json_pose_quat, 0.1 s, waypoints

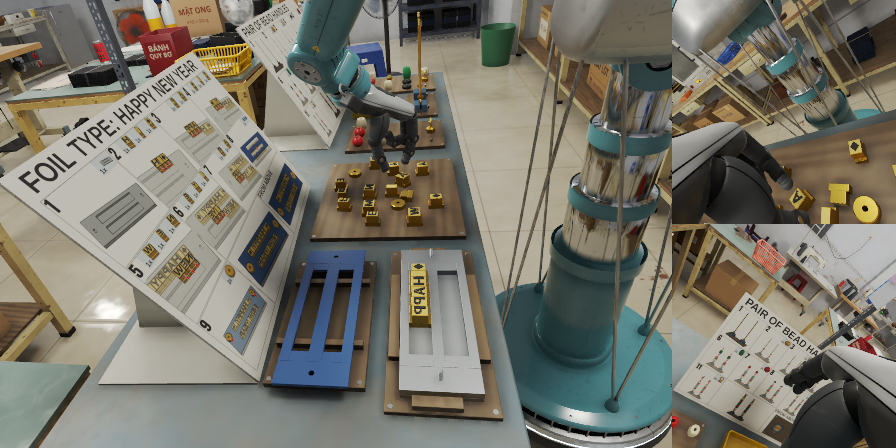R 464 -89 320, 0 0 -100, 100 0 0, 96, tips 15 -12 123, 21 106 124, 4 106 125. L 361 210 59, 0 0 -100, 63 77 -1, 13, tips 15 -27 124, 15 -67 126, 6 -43 74. Base. Camera 170 822 379, 38 -73 -56, -92 -38 -13
{"right": {"position": [0.464, -0.089, 0.320], "rotation": [0.000, 0.707, 0.707, 0.000], "gripper": 0.096, "thumb": [0.015, -0.012, 0.123], "index": [0.021, 0.106, 0.124], "middle": [0.004, 0.106, 0.125]}, "left": {"position": [0.361, 0.210, 0.059], "rotation": [0.001, -0.336, -0.942, 0.003], "gripper": 0.013, "thumb": [0.015, -0.027, 0.124], "index": [0.015, -0.067, 0.126], "middle": [0.006, -0.043, 0.074]}, "base": [0.000, 0.000, 0.000]}

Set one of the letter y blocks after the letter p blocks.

{"left": {"position": [0.371, 0.189, 0.060], "rotation": [0.003, -0.429, -0.903, 0.002], "gripper": 0.012, "index": [0.015, -0.068, 0.126]}}
